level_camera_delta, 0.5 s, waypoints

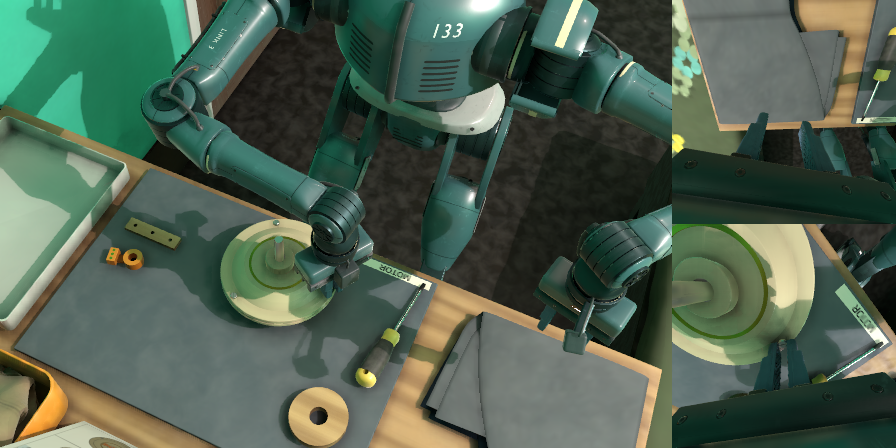R 33 1030 560, 0 100 2, 84 -1 55, 10. L 346 913 432, 0 100 0, -77 0 64, 40. Base. Camera 1104, 3 83 55, 100 -4 0

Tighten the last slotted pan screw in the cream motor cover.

R503500503500435500504 L500500500
